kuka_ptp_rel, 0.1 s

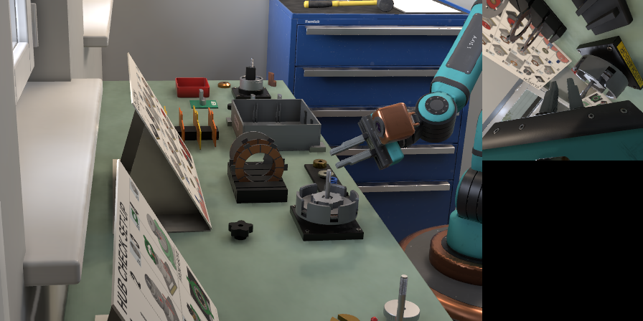R joints -59 -9 135 -105 37 68, 472 439 118, 88 34 -34, -46 44 -77, 18. Base. Camera 532 2014 676, 8 -94 -34, -99 -10 3

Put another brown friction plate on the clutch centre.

PTP_REL {A1 1.40, A2 0.06, A3 -0.75, A4 3.34, A5 -0.97, A6 2.01}
